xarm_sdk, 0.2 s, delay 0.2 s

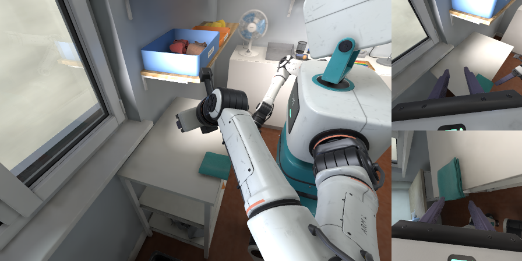R 296 -83 823, 32 70 -64, -26 -59 -77, 72. L 447 142 1163, 55 -50 -67, -67 -75 0, 44. Base. Camera 254 578 1545, 27 -70 -66, -94 -34 -2
right.set_servo_cartesian([295.6, -83.2, 822.6, -129.9, -0.3, -24.4])
right.set_gripper_position(476)
left.set_servo_cartesian([446.9, 141.7, 1162.6, 179.7, -47.7, -41.6])
left.set_gripper_position(294)
base.move(0.0, 0.0, 0.0)

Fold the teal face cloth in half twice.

right.set_servo_cartesian([300.6, -69.5, 808.1, -129.9, -0.4, -24.3])
left.set_servo_cartesian([446.9, 141.7, 1162.3, 179.6, -47.7, -41.5])
